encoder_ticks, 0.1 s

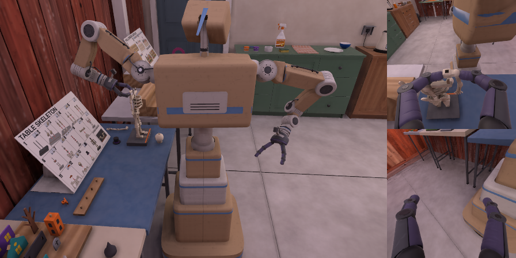R joints -24 83 -45 118 -59 15 72, -113 -324 94, -65 56 -51, 74 62 -26, 126, tips 0 -74 146, 0 74 147. L joints 152 44 111 113 70 71 150, 156 378 330, -4 -89 -45, -100 5 -1, 26, tips 0 21 129, 0 -21 130. Torso joints 477. Base. Camera -1106 55 881, 85 0 -53, -1 -100 -1
1770,2990,1537,3393,1377,2220,2869,126,0,-74,146,0,74,147,3772,2550,3305,3334,2841,2860,3752,26,0,21,129,0,-21,130,477,0,0,2048

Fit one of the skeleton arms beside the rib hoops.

1770,2990,1537,3393,1377,2221,2869,126,0,-74,146,0,74,147,3756,2557,3318,3324,2836,2856,3738,11,0,18,127,0,-16,128,477,0,0,2048
